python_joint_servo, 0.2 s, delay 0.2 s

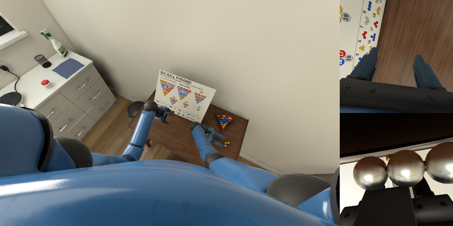R joints -16 12 48 -57 -101 -50, 385 -317 37, -20 -91 -36, 98 -21 0, 49. L joints -8 -1 101 23 -84 82, 472 72 119, 21 -42 -88, -92 22 -32, 68. Torso joints 796. Base. Head 9 62. Camera 94 10 903, 47 7 -88, 15 -99 0
right.servo_j([-0.285, 0.203, 0.831, -0.989, -1.770, -0.880])
right.gripper.move(0.049)
left.servo_j([-0.146, -0.020, 1.768, 0.395, -1.461, 1.431])
left.gripper.move(0.068)
torso.move(0.796)
base.move(0.000, 0.000, 0.000)
head.move(0.150, 1.078)

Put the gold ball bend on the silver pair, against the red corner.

right.servo_j([-0.275, 0.198, 0.831, -0.996, -1.760, -0.887])
